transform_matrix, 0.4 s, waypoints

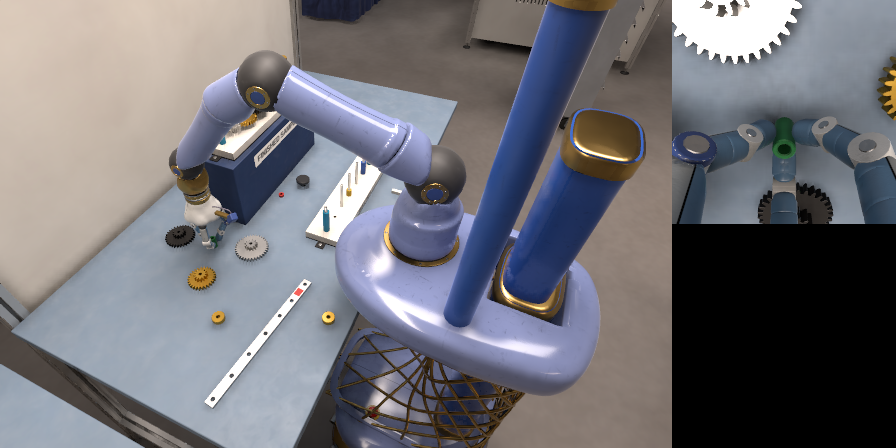R 577 108 29, 0 0 -100, 46 89 0, 14, tips 0 -15 147, 14 8 147, -12 7 147. Base. Camera -44 604 822, 32 -62 -71, -89 -45 0
matrix: -0.886 0.463 0.001 0.577 0.463 0.886 -0.004 0.108 -0.003 -0.003 -1.000 0.029; gripper: 0.014; thumb: 0.000 -0.015 0.147; index: 0.014 0.008 0.147; middle: -0.012 0.007 0.147
base: 0.000 0.000 0.000

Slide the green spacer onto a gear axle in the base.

gripper: 0.000; thumb: 0.000 -0.005 0.141; index: 0.000 0.000 0.139; middle: 0.002 -0.001 0.139
